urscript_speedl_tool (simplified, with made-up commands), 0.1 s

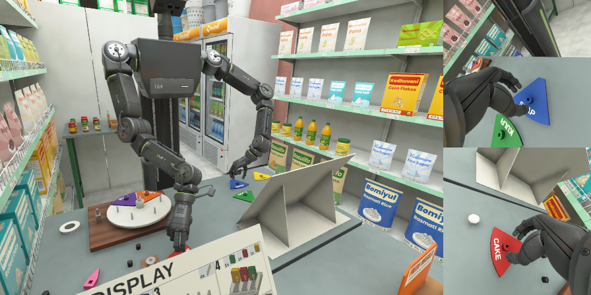R -97 489 546, 0 100 -1, -16 -1 -99, 35, tips 13 16 104, 20 63 105, 6 63 105, -8 34 56, -18 33 50. L 99 491 1009, 0 100 0, 100 0 0, 35, tips 13 -15 105, 20 -63 105, 5 -63 105, -8 -34 55, -18 -33 50. Base. Camera 540, 1 32 95, 100 -3 0

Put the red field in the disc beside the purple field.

right: speedl(in_tool([-0.001, 0.015, 0.068, 0.00, 0.00, 0.00]), a=5)
right: rq_move(160)
right: set_thumb([-0.001, 0.036, -0.001])
right: set_index([0.000, -0.050, 0.000])
right: set_middle([0.003, -0.040, 0.003])
right: set_ring([0.000, 0.000, 0.000])
right: set_little([0.000, 0.000, 0.000])
left: speedl(in_tool([0.000, 0.000, 0.000, 0.00, 0.00, 0.00]), a=5)
left: rq_move(142)
left: set_thumb([0.000, 0.000, 0.000])
left: set_index([0.000, 0.000, 0.000])
left: set_middle([0.000, 0.000, 0.000])
left: set_ring([0.000, 0.000, 0.000])
left: set_little([0.000, 0.000, 0.000])
set_base([0.000, 0.000, 0.00])
